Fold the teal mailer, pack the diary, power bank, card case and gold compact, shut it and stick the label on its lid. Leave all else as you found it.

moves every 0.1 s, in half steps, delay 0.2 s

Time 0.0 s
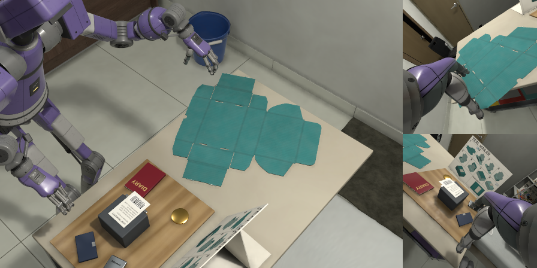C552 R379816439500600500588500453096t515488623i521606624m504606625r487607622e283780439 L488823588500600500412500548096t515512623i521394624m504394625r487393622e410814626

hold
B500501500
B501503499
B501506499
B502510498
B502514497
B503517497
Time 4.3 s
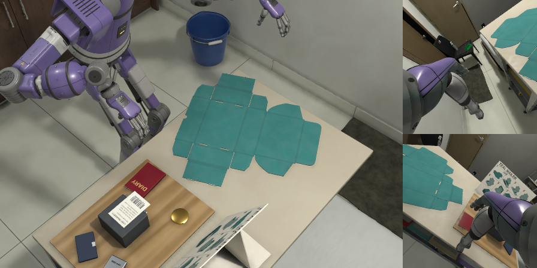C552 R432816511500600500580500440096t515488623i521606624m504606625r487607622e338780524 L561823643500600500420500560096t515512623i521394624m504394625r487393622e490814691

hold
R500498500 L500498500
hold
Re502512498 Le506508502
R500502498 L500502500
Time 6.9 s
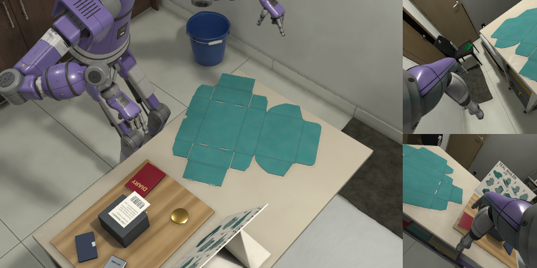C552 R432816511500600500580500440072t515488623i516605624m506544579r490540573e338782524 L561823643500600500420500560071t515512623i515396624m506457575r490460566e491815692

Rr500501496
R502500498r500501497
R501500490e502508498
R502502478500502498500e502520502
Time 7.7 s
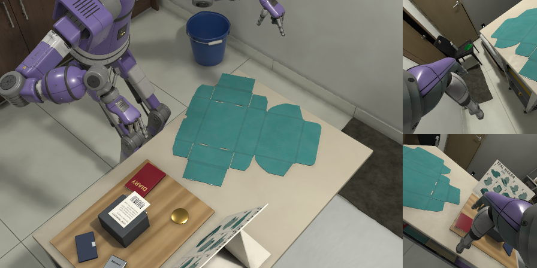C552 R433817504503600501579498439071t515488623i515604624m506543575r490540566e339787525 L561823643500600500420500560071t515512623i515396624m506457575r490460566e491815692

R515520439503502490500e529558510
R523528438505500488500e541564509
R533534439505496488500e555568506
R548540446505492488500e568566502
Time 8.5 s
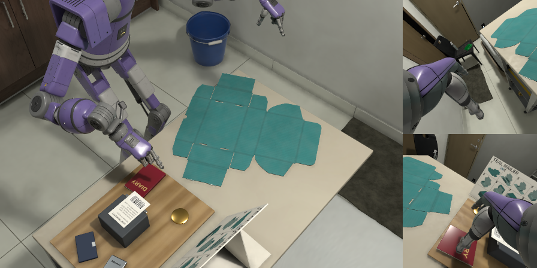C552 R448829482517598509582491443071t515488623i515604624m506543575r490540566e357809526 L561823643500600500420500560071t515512623i515396624m506457575r490460566e491816692

R631520503495470488500e618520494
R636508515493468489500e618506494
R636494525489466489500e614494495
R635484533487466491500e612484495
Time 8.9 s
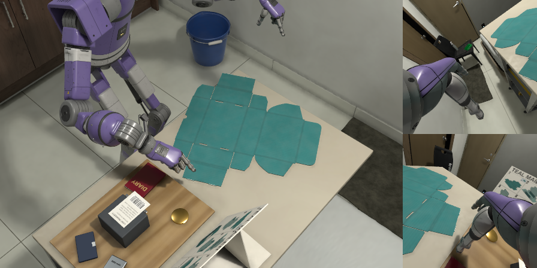C552 R477834481523596513592483464071t515488623i515604624m506543575r490540566e388816524 L561823643500600500420500560071t515512623i515396624m506457575r490460566e491815692

R627474536485468493500e604474498
R611470537483470493500
R597468538483472493500
R581470536484476495500
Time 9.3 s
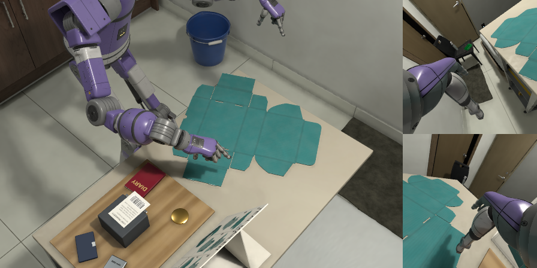C552 R505829489526596509596475490071t515488623i515604624m506543575r490540566e411811523 L561823643500600500420500560071t515512623i515396624m506457575r490460566e491815692

R563472529486482497500
R546478522490486497500
R529484514494490498500
R515492507
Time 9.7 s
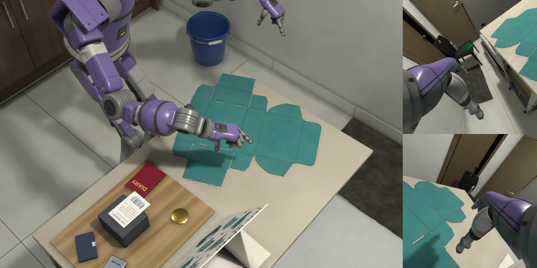C552 R518824495527596504596473506071t515488623i515604624m506543575r490540566e421806524 L561823643500600500420500560071t515512623i515396624m506457575r490460566e491816692

hold
hold
hold
hold
R500502500 L500502500
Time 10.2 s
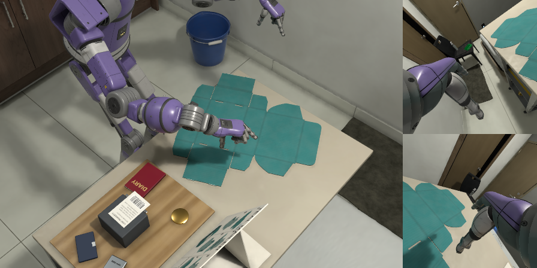C552 R521823496527596503596473509071t515488623i515604624m506543575r490540566e424804525 L561823643500600500420500560071t515512623i515396624m506457575r490460566e491816692

R500514500e498514500 L500512500e501500514
R498534500e498534498 L498532502e502506530
R498548500e498550496 L498546502500500502500e503514536
R500546500500500500500e500552496 L500546500e505516532
R502538500e500546494 L500540498e504514530
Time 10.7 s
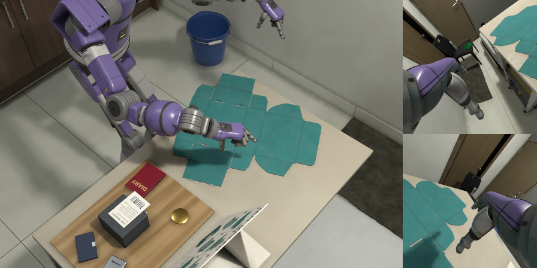C552 R521830496527596503596473509071t515488623i515604624m506543575r490540566e424810524 L561830643499600500420499560071t515512623i515396624m506457575r490460566e491817697

R502526500e499540492 L500528500e506510530
Re500524494 L502510500498500498500e506496526
R500498500 Le503490516
R500494498498500498500
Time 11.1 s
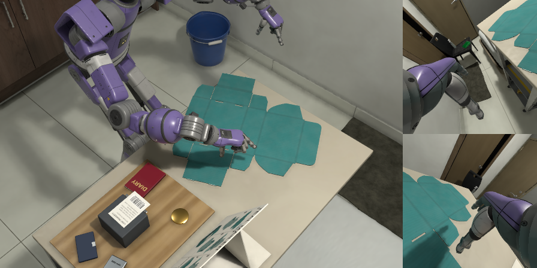C552 R521836496527596503596473509071t515488623i515604624m506543575r490540566e424817523 L561836643499600500420499560071t515512623i515396624m506457575r490460566e492819701

hold
R500504500500500500500
R502504500t500502501i500498501 L498500498t500498501i500502501
R514526495t500507501i500493501 L480502482498512498500t500493501i500507501
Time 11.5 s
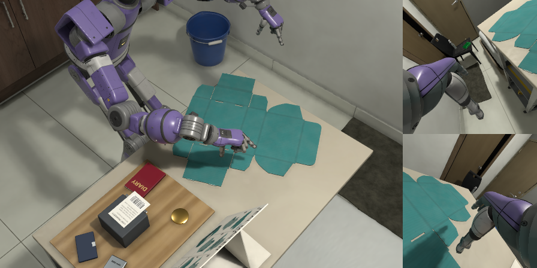C552 R521835496528596502596472509071t515488623i515604624m506543575r490540566e424818523 L561836643500600500420500560071t515512623i515396624m506457575r490460566e493818703

R527554486t500512501i500488501 L457504459496528498500t500488501i500512501
R525564488t500511502i500495501 L446504448492536499500t500487501i500505500
R513558493500500500500t500511503i500491502m500500498r500500499 L445502446492538499500i500504500
R506540500t500497499i500497500m500500499r499500500 L441504447492538499500t500501500i500504501m500500499
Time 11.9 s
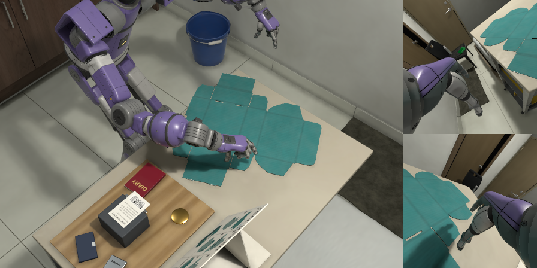C552 R525844494527596503596473509055t515498625i515594626m506543574r490540566e428818525 L554836635501600497431503572054t515501626i515407626m506457575r490460566e491820703

R502516500t500499498i500500499m500500501r500500501 L439504447492538499500t500508498i500501500m500500499
Rt500496498i500503498m500500501 L440504449492538499500t500501499i500501500m501500500
Rt500501499i500500499 L442504449492536499500t500499499i500500499m500500501
Rt500502500i500499500r500500499 L440504449490536501500t500497500e497516484
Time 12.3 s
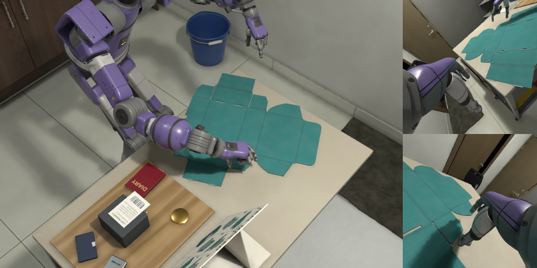C552 R526849494527596503596473509053t515500625i515592626m506543574r490540567e428818526 L541837624501600491454508588055t515502625i515409626m506457574r490460566e489822702

Rt500514501i500486501m500500498r500500498 L438504453492538501500t500496500i500503500e497518482
Rt500501500i499500500m500501500r500500499 L438504453492538499500t500483500i500516500m500500497r500500497
Rt500499499m500500501 L440504453492536499500t500498500i500499500m500500499r500500499
Rm500500501r500500501 L438504453492538499500r500500501
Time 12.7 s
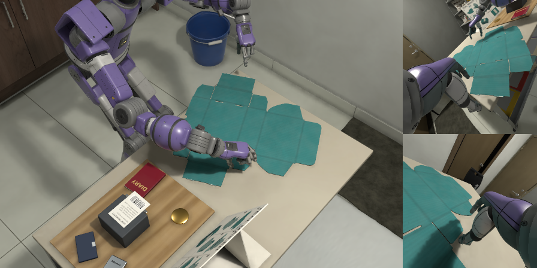C552 R526849494527596503596473509042t515507625i515584626m506544573r490540565e428818526 L528838613498599485480514597043t515494625i515415626m506457574r490460565e489825699

Ri500502500 L436504457492538499500m500500502
L436502457490538499500m500500501r500500501
L438504457492536501500
L438504457492538499500
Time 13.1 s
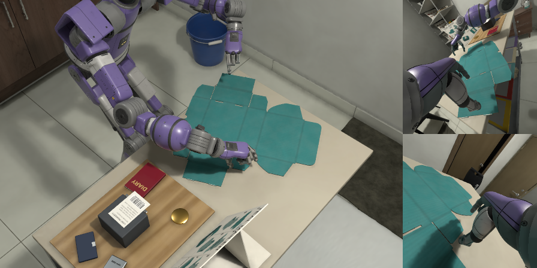C552 R526849494527596503596473509049t515503624i515591625m506544574r490540566e428818526 L516838604496598481505519598049t515496625i515410625m506457574r490460566e490827696

L440506459492536499500
L445510462492534499500e501522462
L453516470494530500500e497522464
L470534478496520500500
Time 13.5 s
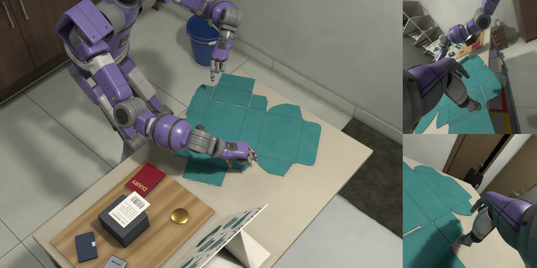C552 R526849494527596503596473509049t515503624i515591626m506544574r490540566e428818526 L501840594490597477534525591049t515497625i515409625m506457574r490460566e492831687

L485552489498510500500
L494542497
L498518498
hold
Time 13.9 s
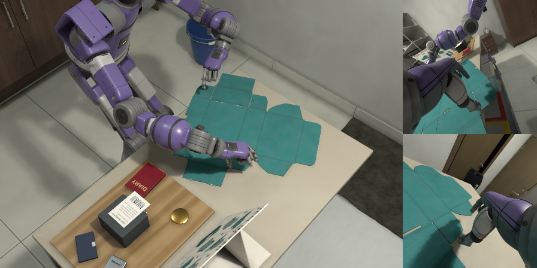C552 R526849494527596503596473509049t515503624i515591626m506544574r490540566e428818526 L496848590488596476543527586049t515497625i515409625m506457574r490460566e489835684

hold
R498514500 L500512502
R498526502 L502524504
R498530502 L502530504
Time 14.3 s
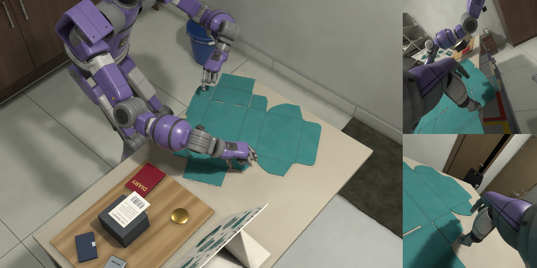C552 R526849493527596503596472509049t515503624i515591626m506544574r490540566e428818526 L496849590488596476543527586049t515497625i515409625m506457574r490460566e489835684

R498526500 L504528502
R488518501 L520518502
R476510504 L538506503
R470510506 L552500502
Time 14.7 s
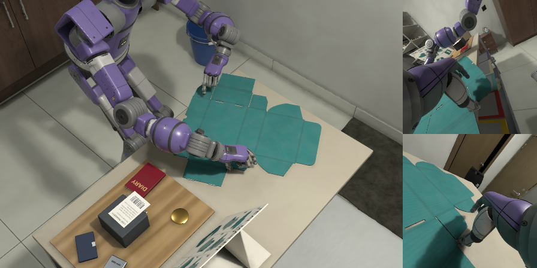C552 R525854494528596503596472509049t515504624i515591626m506544574r490540566e428820527 L497855591488596476543527586049t515497625i515409625m506457574r490460566e487836685

R467508509t500495501 L560500503
R469508509t500494501 L566500503
R473508508t501493500 L568498502t488503500
R475510510t501492499 L570498498t482504500
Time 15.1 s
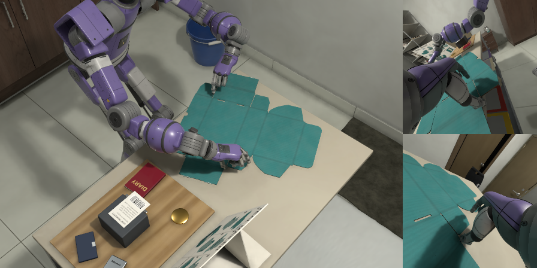C552 R519854496528596502596472509045t514507625i515591626m506544574r490540566e421825527 L509855592486596476542527587047t535495624i515409625m506457574r490460566e491834683

R477510510 L570498494t473504501
R481510510t502492499 L564502493t466502502
R483506509 L542504497t479502499i500498500
R485490509t503493500 L524486494t482509498i500492500
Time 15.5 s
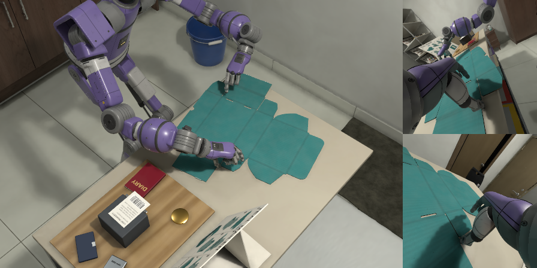C552 R514854497527596502596472509048t513504624i515591626m506544574r490540566e416827527 L520854592487596476541527587050t521498624i515409625m506457574r490460566e496831680

R485472513t502498499i500498498 L509468481502502498500t488514497i500491500
R474470530500500502500t500508494i500493490 L504472454507504493500t504510500i500491499
R458484552500500506500t499513487i501488482 L504494427513506491500t512503501
R443496569501500508500t501513486i501492489 L509506411517506491500t512499502
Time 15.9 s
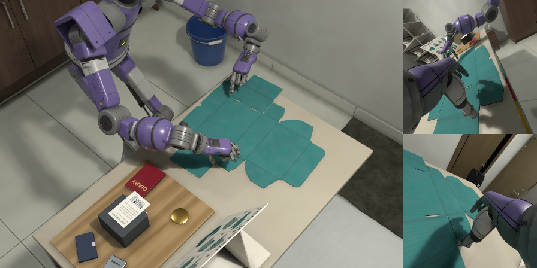C552 R510850501526596502596473509047t516503623i515586622m506544574r490540566e411830527 L525850588489597479544524587068t503511622i515399625m506457574r490460566e502829673

R436500575501500508500t500508498i500496500m500500499r500500499 L510510407517504491500
R432500578501500510500t500502495i500500497m501500500r499500500 L508512405517504489500
R430498580501498510500t500504497i501497497m500500499r500500499 L506516405517504489500
R434500576501498510500t500511494i501490495m500500497r500500497 L506520425513504491500
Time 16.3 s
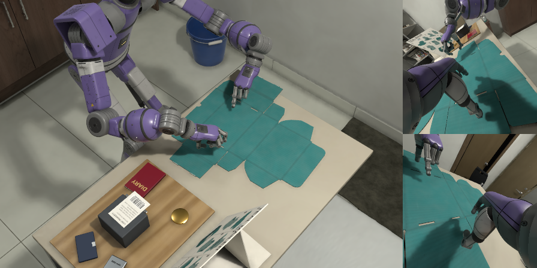C552 R498849515522598502597478509031t515515613i515578613m506544574r490540566e401834529 L527852571494599491548511587069t514510624i515397624m506457574r490460566e507826657

R436502577501500510500t500499498i500501499m500500501r501500500 L508528447509502493500
R442502579501504510500t500496498e458520527 L506538471
R452504572501508508500m500500502r500500502e473522532 L501540490500500498500
R467506567501514508500e485522535 L500534500
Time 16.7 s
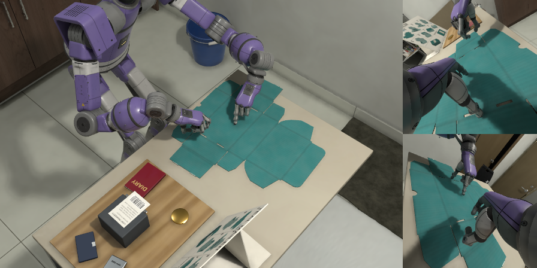C552 R484849532515599501598485509024t516520608i516574608m506544573r490540565e388838533 L529857557499600500551500586069t515510624i515397624m506457574r490460566e508821639

R481510560501518508500 L500534502
R498512554500524506500 Lt499496501
R508510552500530506500 Li499498499
R516508549500534506500 Lt499495501
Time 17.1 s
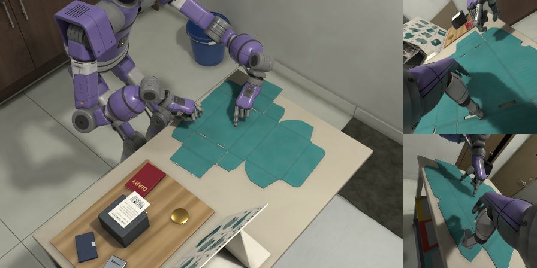C552 R477851546510599500599490497030t516516607i516578608m506544575r490540566e384843540 L529857556500600499551501586071t516513623i516398625m506457574r490460566e508821637

R520510543500534504500 Lt499494502i498498499
R521522536500528502500 Lt499493502
R516530527500518502500
R511522513500508502500 Lt498493502i498498499
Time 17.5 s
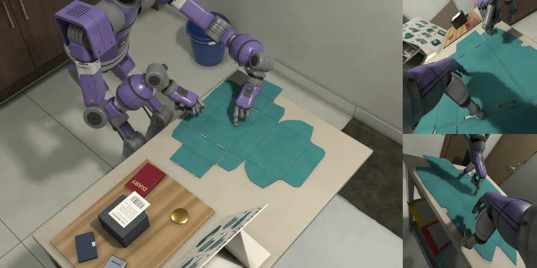C552 R480854557507600498595493471030t516516607i516578608m506544575r490540566e392849555 L529857556500600499551501586071t516513623i516397625m506457574r490460566e508821637

R506510503 Lt498492502
R504502498500500500500
Lt498491502
R504506498
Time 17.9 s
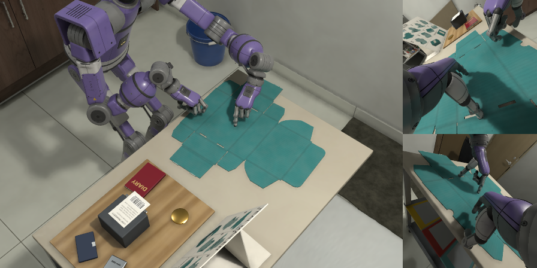C552 R481856559507600498594493467030t516516607i516578608m506544575r490540566e393850557 L529857556500600499551501586071t515512623i515397624m506457574r490460566e508821637

R506526498502504502500 Li498499499
R508544497502506504500 Lt498490502i498500499
R511534493 Li498501500
R517514487 Lt498489503i498503501
R519510484 Lt499490502i499505501
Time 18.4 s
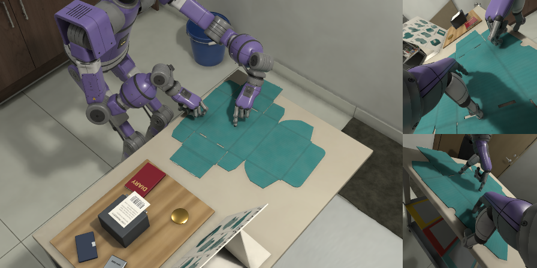C552 R482861559505600498593494465029t516516607i516577607m506544575r490540566e391850559 L529857556500600499551501586071t515512623i515396623m506457574r490460566e508821637

R517510485500500498500 L502534500t499491502i499507502
R513504489495502486500i500502500 Lt499492501i499508502
R509496491490502473500i500501500 Li500510503
R506488496487500465500t500502500 Lt499492501i501511503
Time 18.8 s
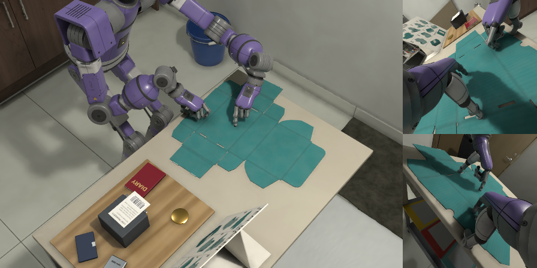C552 R484861558506600499593494465031t516515607i516577608m506544575r490540566e393850558 L529857556500600499551501586071t515513623i514397624m506457574r490460566e508821637

R502480498485500463500 Li502513503
R502474498485500465500t500503499 Li502514503
R502472496488500471500t499504498
R505468494
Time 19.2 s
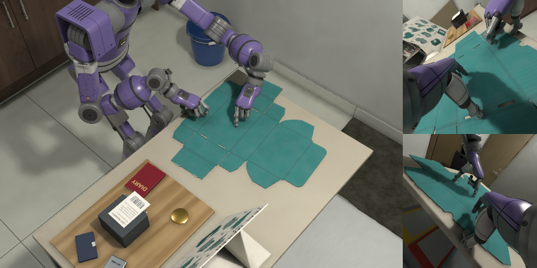C552 R485858557527596490589471465032t517514608i516578608m506544575r490540566e382850561 L529857556501600499551501586071t515513622i513397624m506457574r490460566e508821637

R511470487500498500500 Li502514503
R521470482505500512500t500499500
R528468478508500519500 Li503514504
R534470473510500523500 Lt498492502i503514503
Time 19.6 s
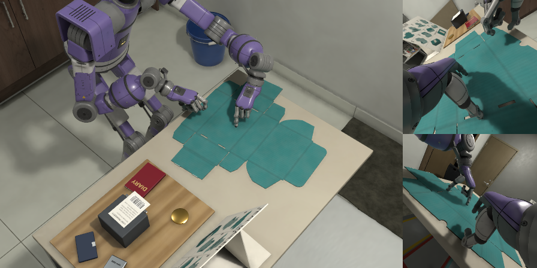C552 R486851555537592486586460467029t516517606i516578608m506544575r490540566e383850559 L529857555500600499550501586071t515513622i514397624m506457574r490460566e508821637

R538474471510500525500
R544482470510500525500e595478462
R546488468510498523500e584468451 Li503513503
R547498464508500523500e570462448
